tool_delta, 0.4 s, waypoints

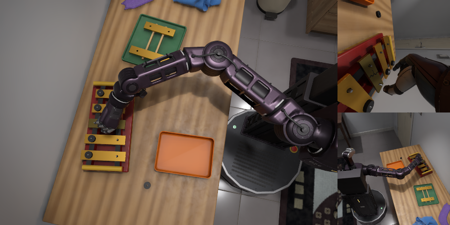R -230 768 163, -65 76 2, -4 -1 -100, 30, tips 12 10 105, 12 69 106, 5 36 62, -8 34 55, -18 33 50. Base. Camera 892, -1 97 25, 100 1 0

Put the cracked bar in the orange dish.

R533496544501500500501t500500500i500500500m500500499r500499500l500500500 B500500500
